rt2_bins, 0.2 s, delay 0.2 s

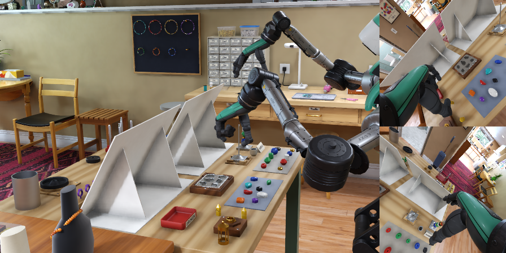R 539 -286 326, 0 0 -100, 100 0 0, 96, tips 15 -12 123, 21 106 124, 4 106 125, -13 107 122, -28 104 102. L 490 172 194, 0 1 -100, -95 31 0, 34, tips 16 -12 114, 16 -78 110, 6 -43 74, -10 -40 66, -21 -39 59. Base. Camera 149 1463 583, 33 -91 -24, -94 -34 -3

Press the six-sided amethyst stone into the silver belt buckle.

0 128 128 128 128 128 128 0 128 128 128 128 128 128 128 128 128 128 128 128 128 128 128 114 116 96 128 127 101 210 128 128 128 129 129 129 128 128 128 128 128 128 128 128 128 128 128 128
